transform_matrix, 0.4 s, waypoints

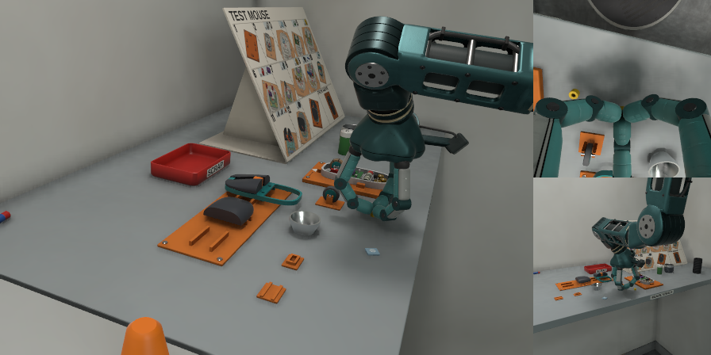R 277 -212 14, 0 0 -100, 84 54 0, 4, tips 0 -10 137, 9 5 137, -9 5 137. Base. Camera 633 317 307, -31 -87 -38, -95 30 8
matrix: -0.537 0.843 -0.003 0.277 0.843 0.537 0.001 -0.212 0.003 -0.002 -1.000 0.014; gripper: 0.004; thumb: 0.000 -0.010 0.137; index: 0.009 0.005 0.137; middle: -0.009 0.005 0.137
base: 0.000 0.000 0.000

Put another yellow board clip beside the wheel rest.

matrix: -0.537 0.844 -0.001 0.278 0.844 0.537 0.004 -0.210 0.004 0.001 -1.000 0.006; gripper: 0.000; thumb: 0.000 -0.002 0.130; index: -0.002 -0.002 0.127; middle: 0.002 -0.002 0.129
